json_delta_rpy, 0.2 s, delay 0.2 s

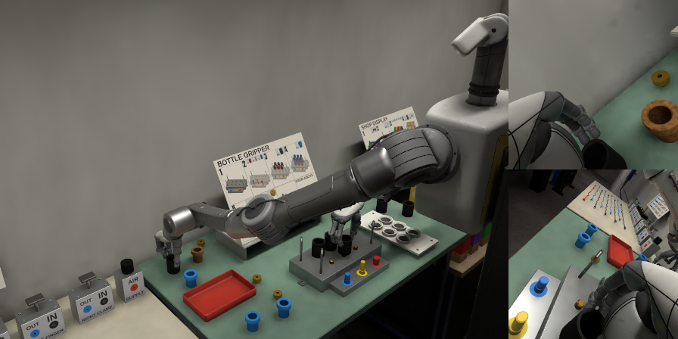R 415 -2 116, 0 0 -100, 19 98 0, 36, tips 14 23 134, 26 75 135, 7 75 136, -11 46 61. L 788 442 49, 0 -1 -100, -100 9 0, 56, tips 13 -15 134, 26 -87 136, 7 -87 136, -11 -44 71. Base. Camera -430 1126 1016, 69 -59 -42, -66 -75 -1

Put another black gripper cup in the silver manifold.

{"right": {"position": {"x": 0.4, "y": -0.3, "z": -5.6}, "grip": 0.20}, "left": {"grip": 0.53}}
